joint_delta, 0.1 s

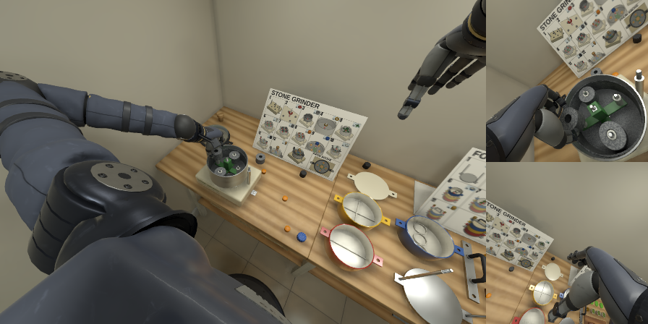R joints 105 15 -72 91 -111 101 -110, 550 3 517, 0 0 -100, 100 0 0, 96, tips 15 -12 123, 21 106 124, 4 106 125, -13 107 122, -28 104 102. L joints 41 96 -73 122 35 -37 66, 412 442 170, 1 2 -100, -99 -14 -1, 25, tips 16 -19 124, 15 -73 125, 6 -45 62, -10 -43 56, -22 -42 51. Torso joints 806. Base. Head 40 52. Camera 108 49 711, 48 40 -78, 64 -77 0

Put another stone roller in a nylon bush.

R500500500501500500500500t500500500 L497495495495487503510485t501483496i502517496m500501501r500500500l500500500 B500500500 E500500
